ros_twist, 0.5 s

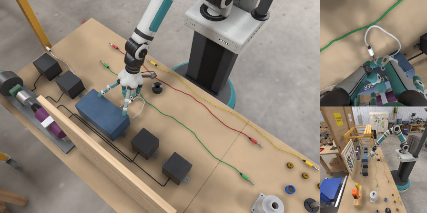R 659 -48 57, 37 1 -93, 93 0 37, 158, tips 0 28 97, 1 -3 138, 68 96 129, -70 94 129, -11 -6 146. Base. Camera 1014 408 1008, -38 -29 -88, -63 78 1

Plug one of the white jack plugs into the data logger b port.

twist: {linear: {x: -0.019, y: 0.000, z: 0.006}, angular: {x: 0.00, y: 0.00, z: 0.00}}
gripper: {position: 0.158}
thumb: {thumb_x: 0.000, thumb_y: 0.000, thumb_z: -0.001}
index: {index_x: 0.000, index_y: 0.000, index_z: 0.000}
middle: {middle_x: 0.001, middle_y: -0.002, middle_z: 0.000}
ring: {ring_x: 0.000, ring_y: 0.000, ring_z: 0.000}
little: {little_x: 0.000, little_y: 0.000, little_z: 0.000}
cmd_vel: {linear: {x: 0.000, y: 0.000}, angular: {z: 0.000}}
